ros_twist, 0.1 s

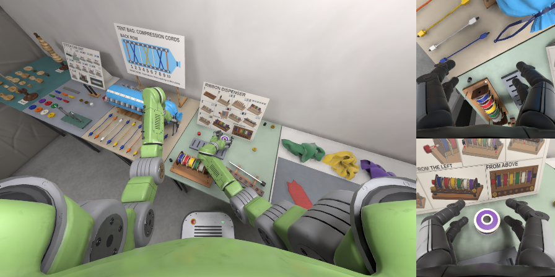R 610 -109 51, 73 -49 -47, -55 -83 0, 72, tips 18 -44 147, 18 44 147, -18 44 147, -18 -43 146. L 586 245 169, 7 5 -100, 60 -80 0, 110, tips 18 63 147, 18 -63 147, -18 -62 147, -18 63 147. Base. Head 0 57. Camera 104 1 821, 54 0 -84, 0 -100 0

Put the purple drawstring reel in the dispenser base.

right_twist: {linear: {x: 0.002, y: -0.003, z: -0.039}, angular: {x: 0.00, y: 0.00, z: 0.00}}
right_gripper: {position: 0.075}
right_thumb: {thumb_x: 0.000, thumb_y: 0.000, thumb_z: 0.000}
right_index: {index_x: 0.000, index_y: 0.000, index_z: 0.000}
right_middle: {middle_x: 0.000, middle_y: 0.000, middle_z: 0.000}
right_ring: {ring_x: 0.000, ring_y: 0.000, ring_z: 0.000}
left_twist: {linear: {x: 0.000, y: 0.000, z: 0.000}, angular: {x: 0.00, y: 0.00, z: 0.00}}
left_gripper: {position: 0.110}
left_thumb: {thumb_x: 0.000, thumb_y: 0.000, thumb_z: 0.000}
left_index: {index_x: 0.000, index_y: 0.000, index_z: 0.000}
left_middle: {middle_x: 0.000, middle_y: 0.000, middle_z: 0.000}
left_ring: {ring_x: 0.000, ring_y: 0.000, ring_z: 0.000}
cmd_vel: {linear: {x: 0.000, y: 0.000}, angular: {z: 0.00}}
head: {pan: 0.00, tilt: 0.00}
